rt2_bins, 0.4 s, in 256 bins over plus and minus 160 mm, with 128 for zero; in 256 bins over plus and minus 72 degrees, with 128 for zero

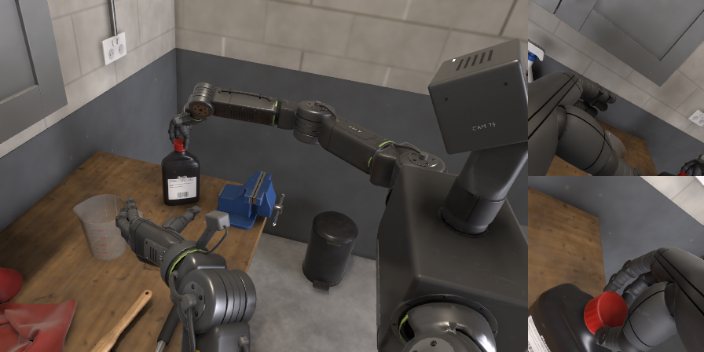R 684 -452 223, 1 0 -100, 83 -55 1, 30, tips 10 17 104, 22 59 105, 2 60 105, -8 34 48, -18 35 43. L 484 67 435, 24 -95 -19, -97 -24 -1, 81, tips 13 10 103, 18 -89 104, 3 -89 105, -11 -90 102, -24 -88 86. Camera 270 478 823, 13 -81 -57, -97 -23 11

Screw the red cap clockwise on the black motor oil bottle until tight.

0 128 127 125 128 128 129 209 128 128 128 128 128 128 128 128 128 128 128 128 128 128 128 128 128 128 128 128 128 0 128 128 128 128 128 128 128 128 128 128 128 128 128 128 128
